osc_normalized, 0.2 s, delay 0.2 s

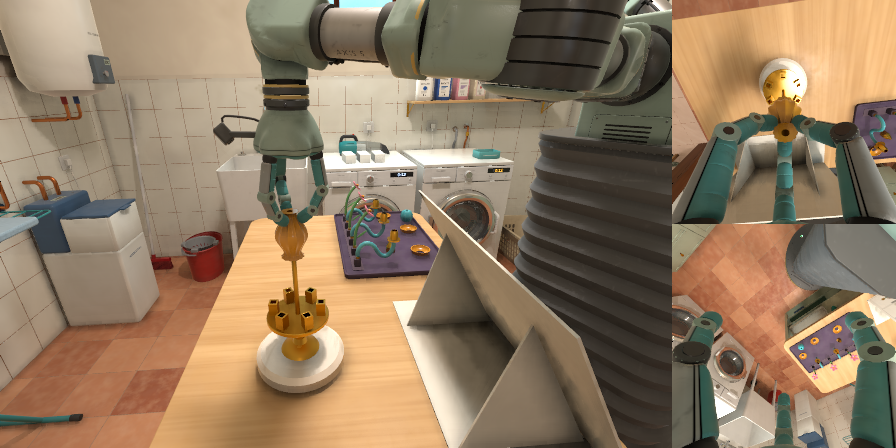R 362 -125 571, 0 0 -100, 0 100 0, 142, tips 0 -82 147, 71 41 147, -71 41 147. L 170 727 282, 3 2 -100, 100 -2 3, 19, tips 0 19 146, 16 -8 145, -14 -7 146. Base. Camera -266 885 452, 82 -44 -38, -48 -88 -2

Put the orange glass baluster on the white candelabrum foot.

[0.005, 0.004, -0.002, 0.004, -0.001, 0.000, -1.00, 0.000, 0.000, 0.000, 0.000, 0.000, 0.000, 0.000, 0.000, 0.000, 0.007, 0.003, -0.157, 0.000, 0.000, 0.000, 0.95, 0.000, 0.012, 0.011, -0.034, -0.027, -0.003, 0.050, -0.004, -0.023, -0.001, -0.002, 0.000]
